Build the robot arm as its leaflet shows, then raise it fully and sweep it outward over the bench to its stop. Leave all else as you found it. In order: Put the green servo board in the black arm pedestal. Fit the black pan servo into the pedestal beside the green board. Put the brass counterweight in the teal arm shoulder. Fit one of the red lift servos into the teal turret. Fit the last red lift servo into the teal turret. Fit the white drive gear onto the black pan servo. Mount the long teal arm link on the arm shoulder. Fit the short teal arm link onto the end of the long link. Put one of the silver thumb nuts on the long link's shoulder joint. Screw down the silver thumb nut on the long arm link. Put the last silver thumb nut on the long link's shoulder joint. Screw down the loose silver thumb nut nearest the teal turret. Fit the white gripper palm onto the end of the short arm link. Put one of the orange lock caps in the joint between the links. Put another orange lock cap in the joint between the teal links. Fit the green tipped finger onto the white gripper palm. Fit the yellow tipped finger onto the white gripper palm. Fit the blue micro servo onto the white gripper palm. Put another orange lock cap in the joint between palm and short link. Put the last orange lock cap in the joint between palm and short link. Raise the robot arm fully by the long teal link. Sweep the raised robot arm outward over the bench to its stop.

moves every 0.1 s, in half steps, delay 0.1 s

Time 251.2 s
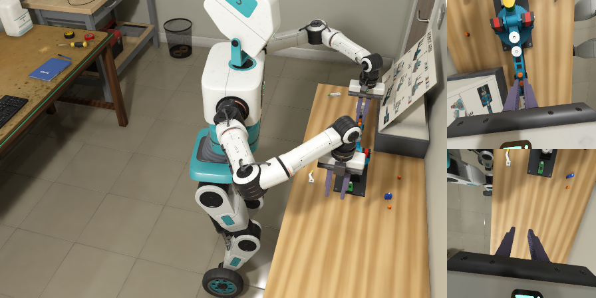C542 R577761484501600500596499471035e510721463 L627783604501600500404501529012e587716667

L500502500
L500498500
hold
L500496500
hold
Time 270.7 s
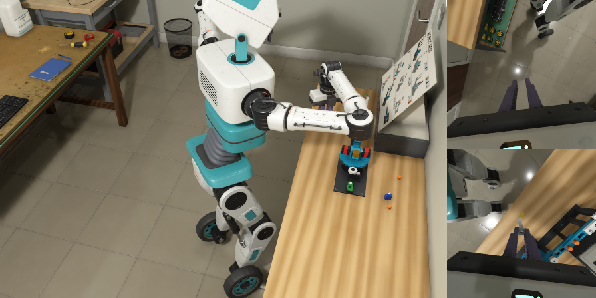C542 R588783596500600500597500525017e598720522 L540762736500600500403500475023e469718737

hold
hold
hold
R511496507500506500500
R522494518500512500500
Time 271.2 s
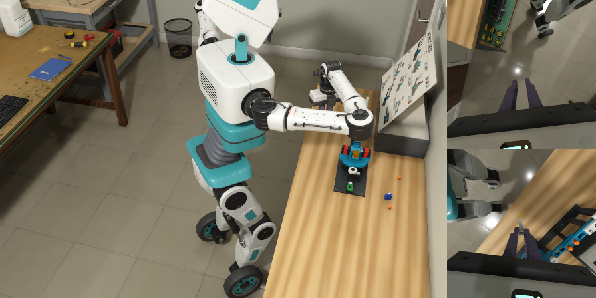C542 R588783596500600500597500525017e598720522 L540762736500600500403500475023e469718737

R535490528500516500500
R546484535500522500500
R562478549502526500500
R576476564502528498500
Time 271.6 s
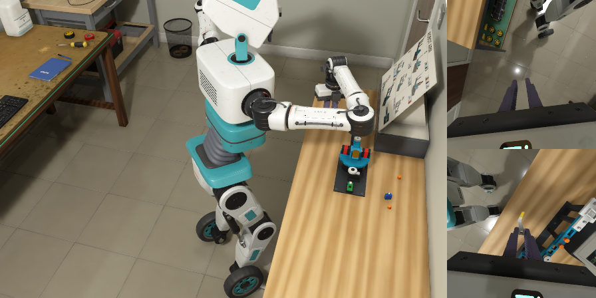C542 R596780602500600500599500513017e600719527 L540762736500600500403500475023e469718737

R582476569500528498500
R585476571500528498500
R587478571502528498500
R584484569502528496500
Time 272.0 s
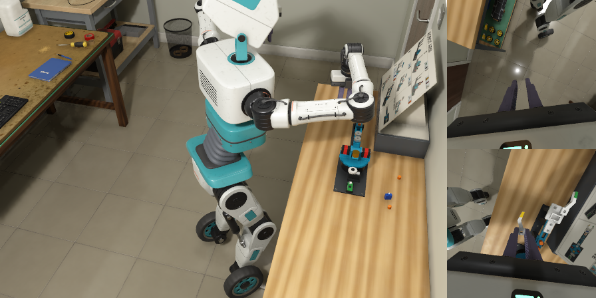C542 R613775616499600500600501492017e603717543 L540762736500600500403500475023e469718737

R575490560502524496500
R564494549502520496500
R546506533502512498500
R528516519502504498500
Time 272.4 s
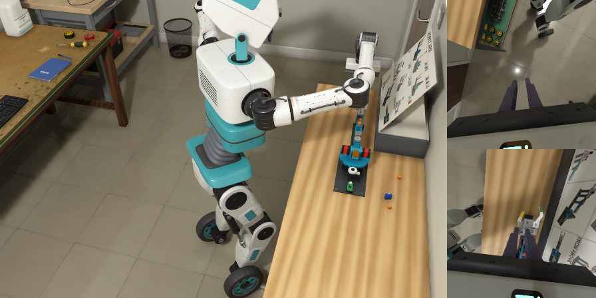C542 R629773630499600500596501474017e603716560 L540762736500600500403500475023e469718737

R513516509
R504512502
hold
hold
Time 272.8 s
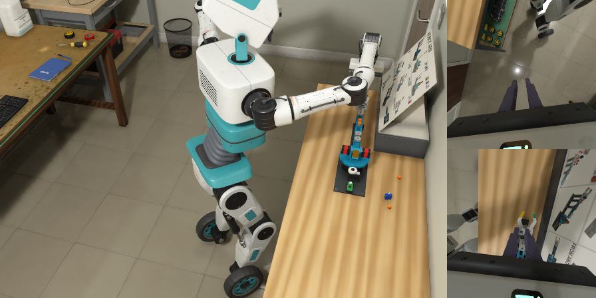C542 R632776632500600501596500472017e602717563 L540762736500600500403500475023e469718737

hold
R498502502
R498506502
R498508502
R500510500
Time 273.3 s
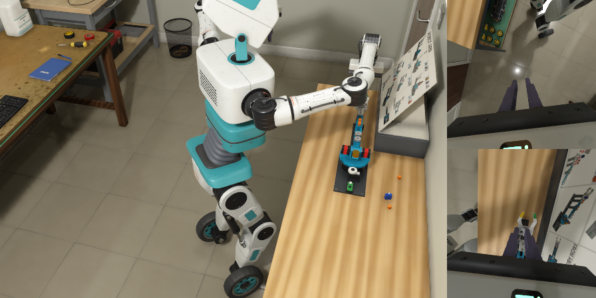C542 R632777632500600501596500472017e603718563 L540762736500600500403500475023e469718737

R500510500
R500508500
hold
R500502500
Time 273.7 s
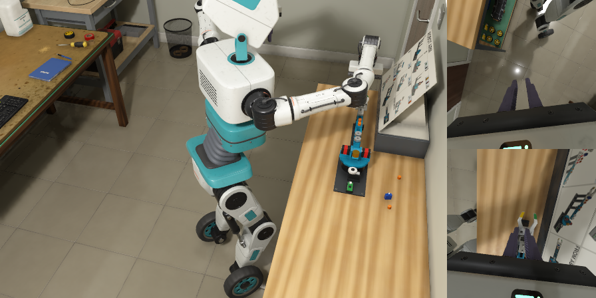C542 R632778632500600501596500472017e603719563 L540762736500600500403500475023e469718737

hold
hold
R500502500500498500515
R500500500500498500509
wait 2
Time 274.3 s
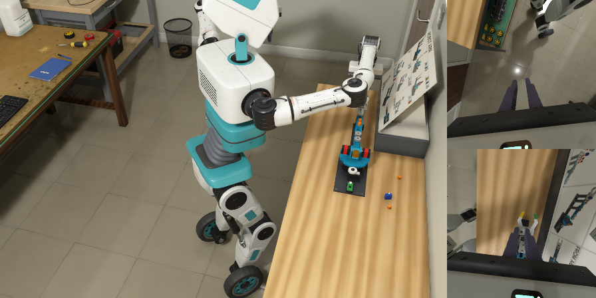C542 R632779632500600501596500473017e603719563 L540762736500600500403500475023e469718737

hold
R500500500
hold
hold
R500496500
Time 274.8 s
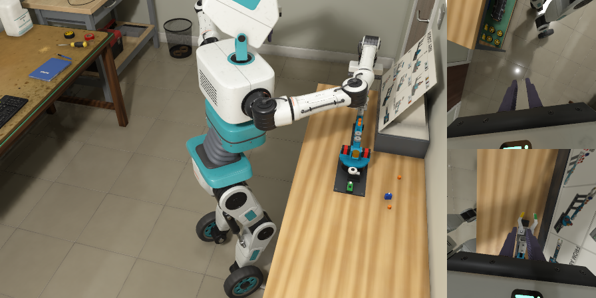C542 R632779632500600501596500473026e603719563 L540762736500600500403500475023e469718737

R500490500
R494488505
R483492508
R479498508e498488496
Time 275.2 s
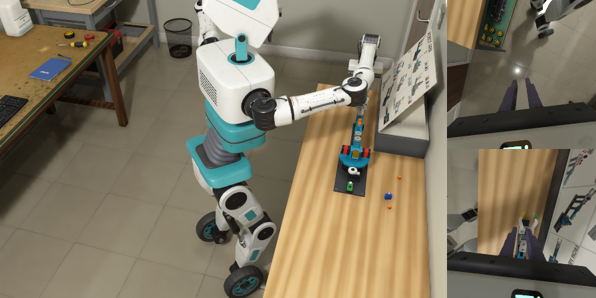C542 R631777633500600501596500473026e603718563 L540762736500600500403500475023e469718737

R481502506e500494500
R486506504e500500498
R494512501e502506498
R500512498
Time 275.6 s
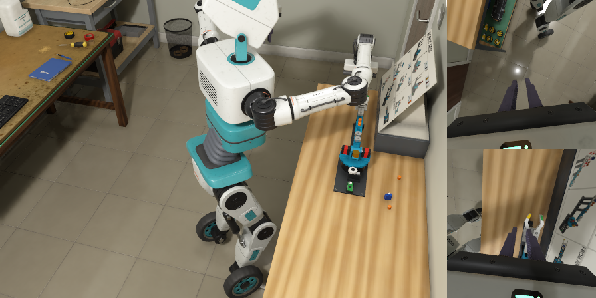C542 R627778634501600501596500473026e602717563 L540762736500600500403500475023e469718737

R500510500
R500510500
R500510500
R500512500
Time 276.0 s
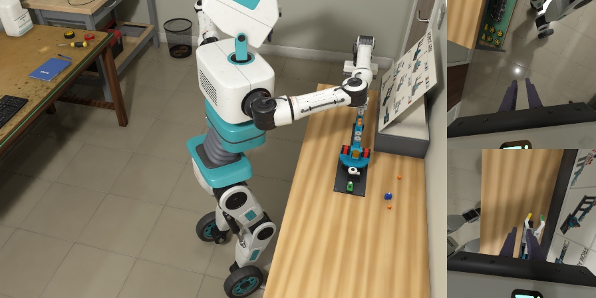C542 R627779634501600501596499473026e603718562 L540762736500600500403500475023e469718737

hold
hold
R500514500
R500516500
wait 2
R500504500500500502515
R500490496
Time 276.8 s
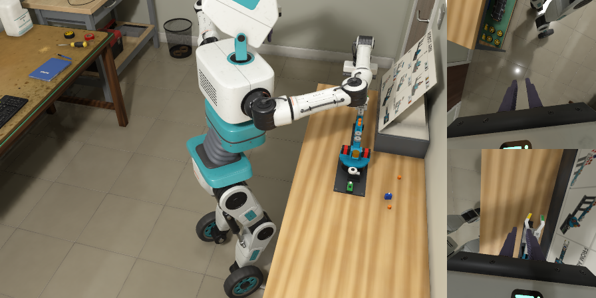C542 R627779634501600501596499473026e603718563 L540762736500600500403500475023e469718737

R500474480
R501464458502498502500
R505476423500492502500
R512492396500488500500
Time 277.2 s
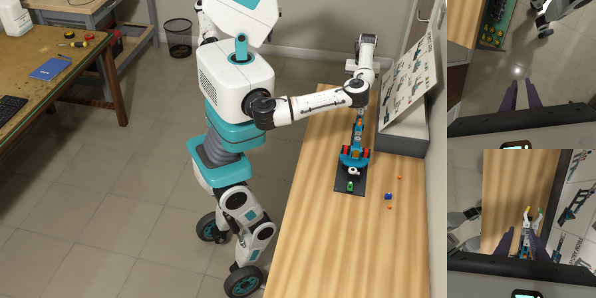C542 R628774627500600501597500474041e603716558 L540762736500600500403500475023e469718737

R515500388500488500500
R513504386498488502500
R511508386498486502500
R511512384498488500500
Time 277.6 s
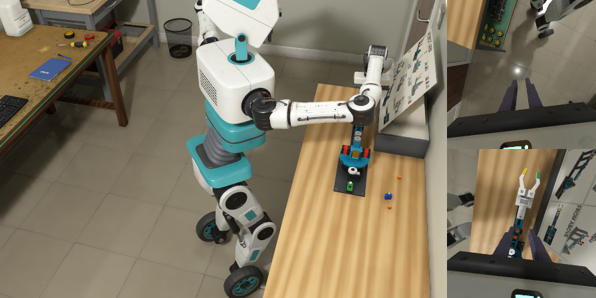C542 R631774603500600501599500483041e602717536 L540762736500600500403500475023e469718737

R513514384498490500500
R513516384498490502500
R511516386498488502500
R507518388498488500500e455506427
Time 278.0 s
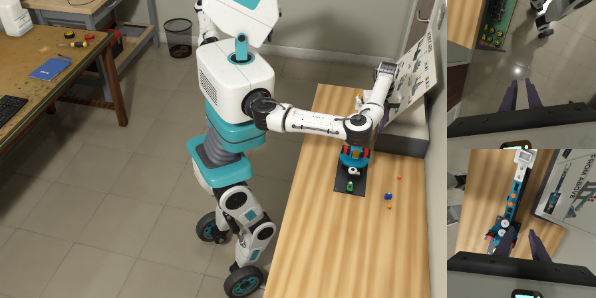C542 R634777577500600501600500492041e596721516 L540762736500600500403500475023e469718737

R508520390498490500500
R510522390500490500500
R512528390498488500500
R512534392498488500500
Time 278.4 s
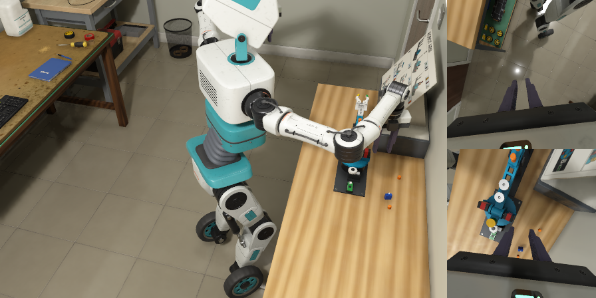C542 R636782553500600501600500501041e586724500 L540762736500600500403500475023e469718737

R512538396498488500500
R509544402498490500500
R507546419498492500500
R505546439
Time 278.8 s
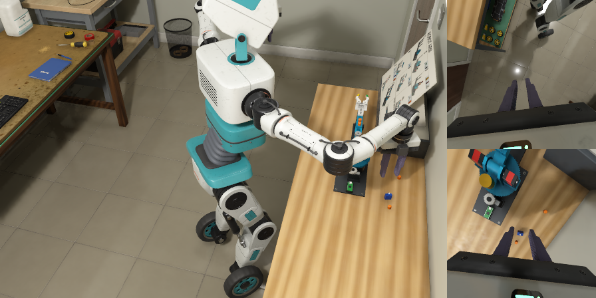C542 R639791531500600500600500509041e577727491 L540762736500600500403500475023e469718737

R504542461
R502534482
R502522496
R500514500
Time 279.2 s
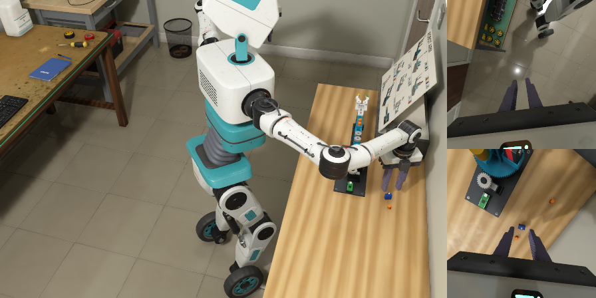C542 R640799524500600500599500510041e574729488 L540762736500600500403500475023e469718737

hold
hold
hold
R500514502502508500500
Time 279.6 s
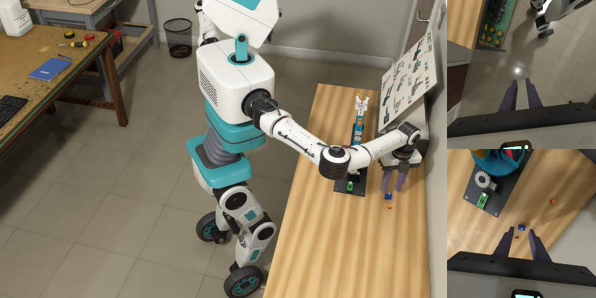C542 R640800524500600499599500510041e574729488 L540762736500600500403500475023e469718737

R500530504502514500500
R500536504500510500500
R500532502
R500524500500502500500
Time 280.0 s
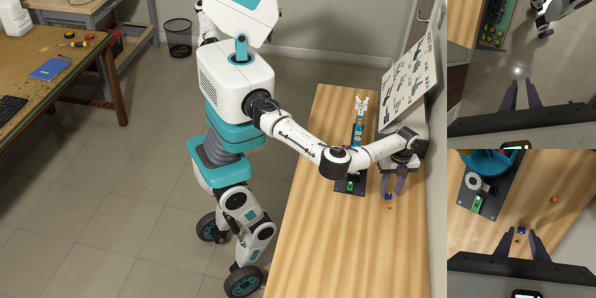C542 R640806524500600500600500503041e574730489 L540762736500600500403500475023e469718737

R500514500
R500506502
hold
R500500500
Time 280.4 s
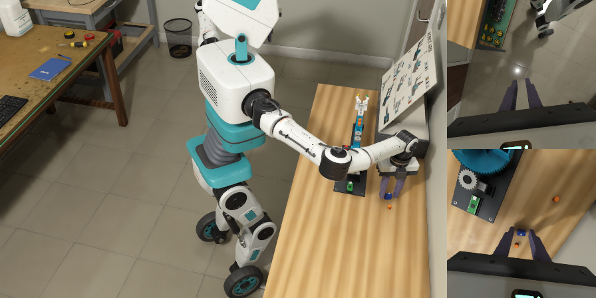C542 R640809525500600500600500503041e574731489 L540762736500600500403500475023e469718737

hold
R500500500500500500460
hold
R500500500
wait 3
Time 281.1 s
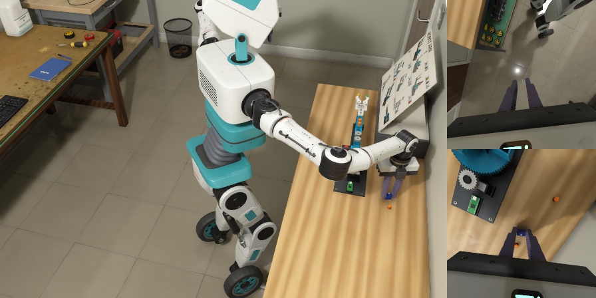C542 R640809524500600500600500503022e574731489 L540762736500600500403500475023e469718737

R500498500
R500486500
R500474500
R500466500
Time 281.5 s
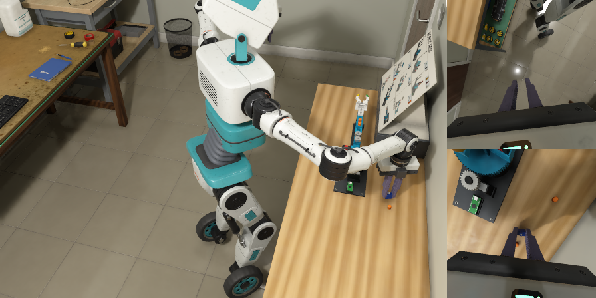C542 R640807524500600500600500503022e574731489 L540762736500600500403500475023e469718737

R500466500
R500474500
R500484500
hold
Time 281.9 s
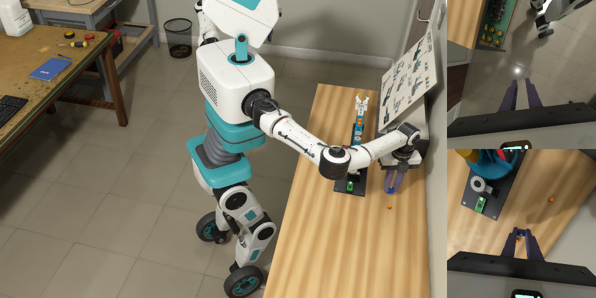C542 R640801524500600500600500503022e574730488 L540762736500600500403500475023e469718737

hold
R500500500
hold
R500498500
R500488504
R499476510
R497464527
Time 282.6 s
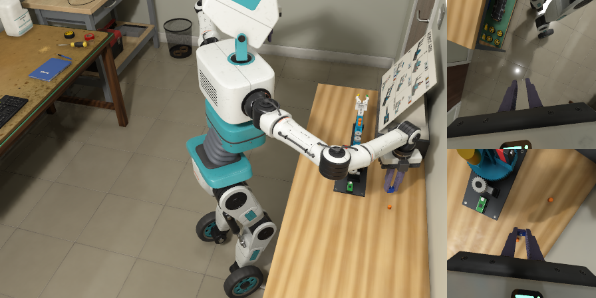C542 R640799525500600500600500503022e574730488 L540762736500600500403500475023e469718737

R497458547500504500500e516486514
R496456573500508500500e529484525
R495458595500510500500e538484534
R494460605500510500500
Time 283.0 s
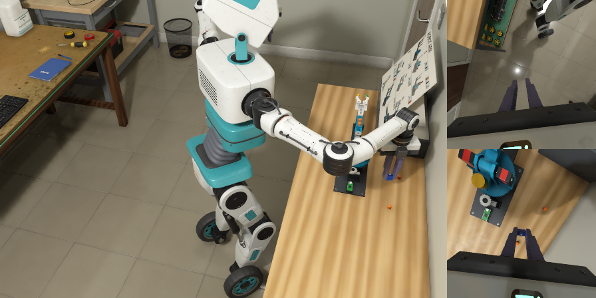C542 R639791535500600500600500500022e578727491 L540761736500600500403500475023e469718737

R494462607500510500500
R496468609500510500500
R497474611502508500500
R499476613502508500500
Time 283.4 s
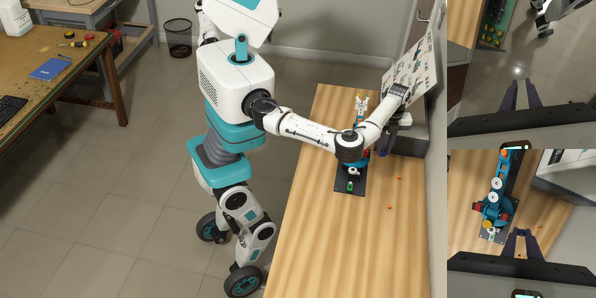C542 R637783558500600499600500492022e588724503 L540762736500600500403500475023e469718737

R499476611502510500500e543478574
R497478611502510500500
R495480613502508500500
R495484613500508500500
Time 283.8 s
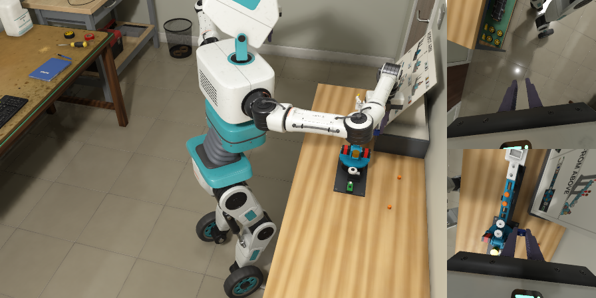C542 R636777583500600500599500485022e597720519 L540762736500600500403500475023e469718737

R495486611500510500500
R493486612502510498500
R490488608502510498500
R493492593502510498500
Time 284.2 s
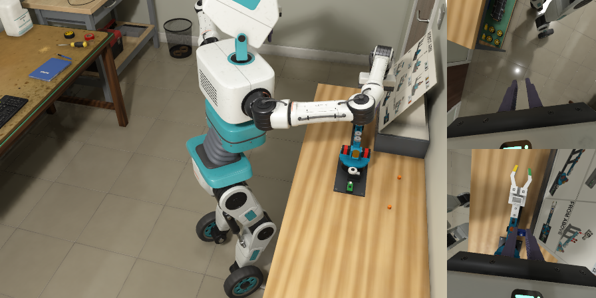C542 R635774607500600500598500478022e603717540 L540762736500600500403500475023e469718737

R497498577
R500508552502502500500
R500516532
R500516514
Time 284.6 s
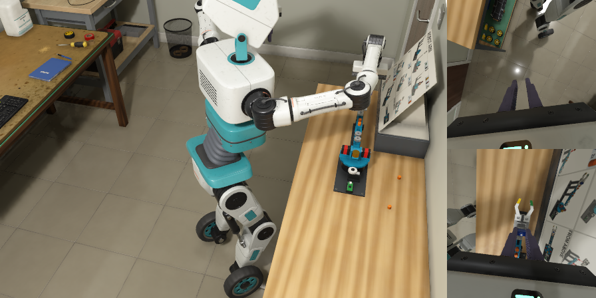C542 R633774624500600500596500473022e603717556 L540762736500600500403500475023e469718737

R500512504
hold
hold
hold
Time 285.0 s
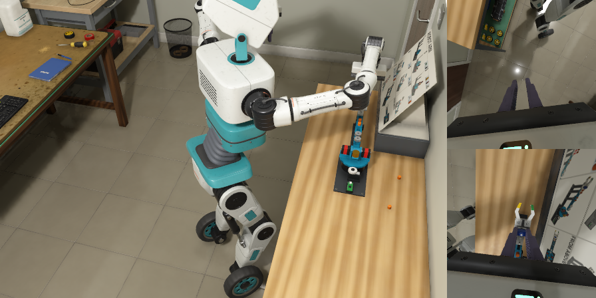C542 R633776626500600501596500473022e603718558 L540762736500600500403500475023e469718737

R502502498
R502504498500502498500
R502508500
R500510500
R500512500
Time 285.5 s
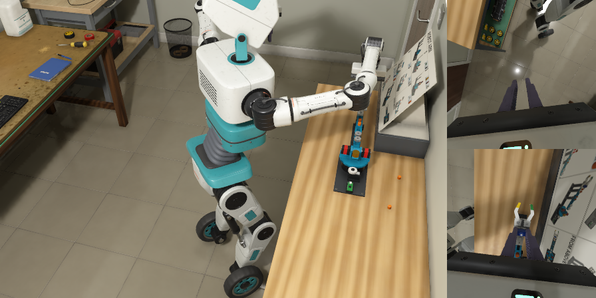C542 R634777626501600501596499472022e603718557 L540762736500600500403500475023e469718737

R500514500
R500510500
R500510500
hold
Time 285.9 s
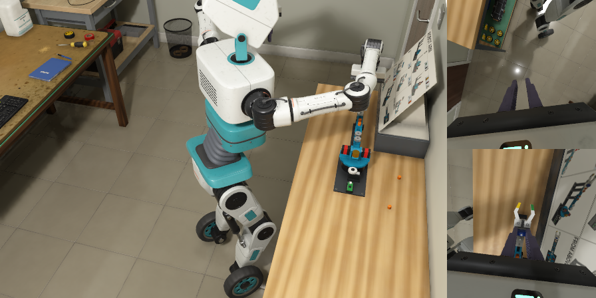C542 R634779626501600500596499472022e603719557 L540761736500600500403500475023e469718737

hold
R500504500
R500500500
R500498500
R502496500
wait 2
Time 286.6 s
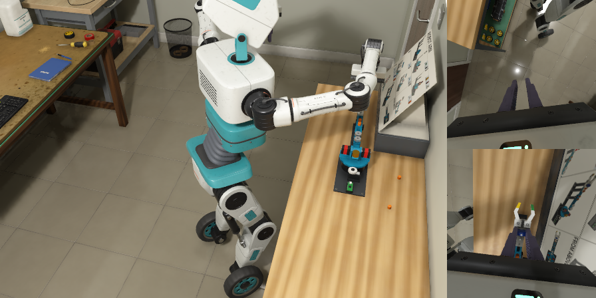C542 R634779626501600500596500472022e603719557 L540762736500600500403500475023e469718737

R500498500
hold
R500498500500500500515
R500498500500500500514
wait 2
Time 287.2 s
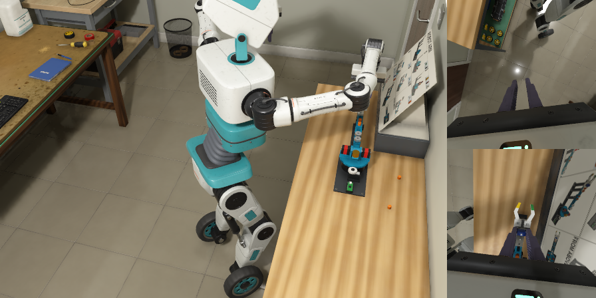C542 R634778626500600501596500472036e603719557 L540762736500600500403500475023e469718737

hold
R502496500
R502490502
R503492512
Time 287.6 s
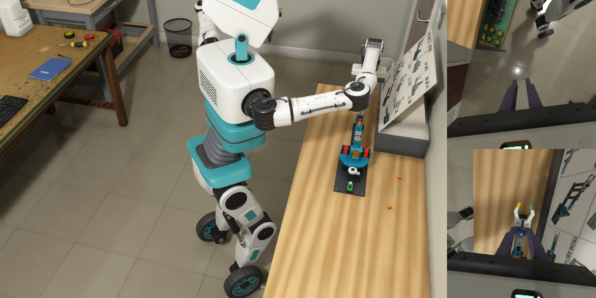C542 R634778626501600500596499472036e603719557 L540762736500600500403500475023e469718737

R504498522
R505502528
R507502525
R506502515
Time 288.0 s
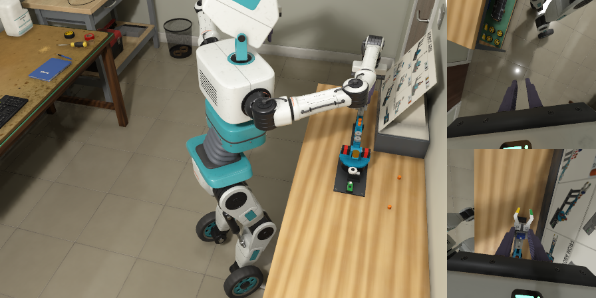C542 R635777630500600500596500472036e603718562 L540762736500600500403500475023e469718737

hold
R500500500
hold
R500498500500500500479
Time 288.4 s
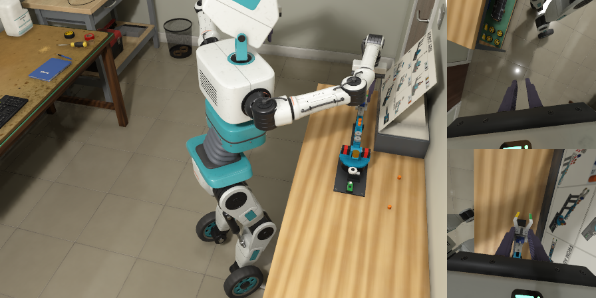C542 R635777632501600500596500472036e602718564 L540762736500600500403500475023e469718737

hold
R500500500
R500502500
R500504500
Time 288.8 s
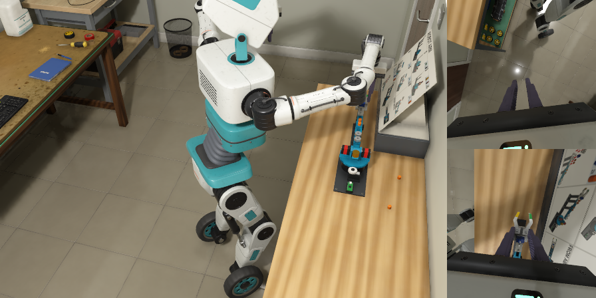C542 R635777632501600500596500472030e602718564 L540762736500600500403500475023e469718737

R500508500
R500512500
R500514498
R500512498
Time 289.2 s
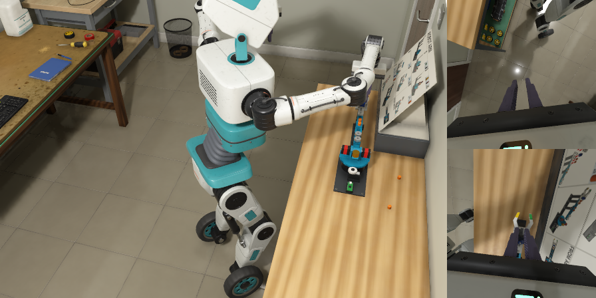C542 R635779632501600500596500472015e602719564 L540762736500600500403500475023e469718737

R500510498
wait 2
R500498498500500500515
R500482496
R499460490
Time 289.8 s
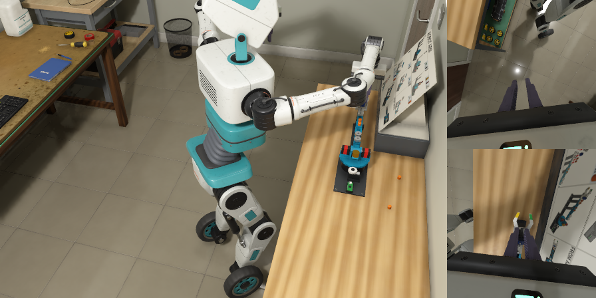C542 R635779632501600501596500472015e602719564 L540762736500600500403500475023e469718737

R498450478
R497468442
R495494406e505492405
R497510386
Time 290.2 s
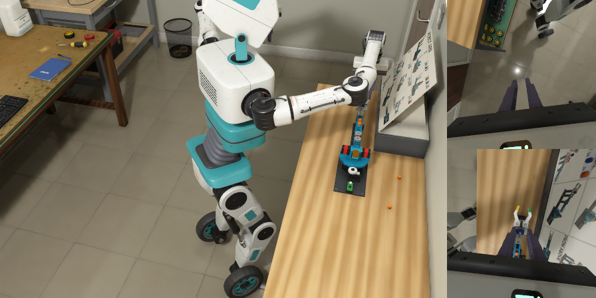C542 R635771626501600501596499472030e603715558 L540762736500600500403500475023e469718737

R499514383
R501516385
R503518385
R506520380
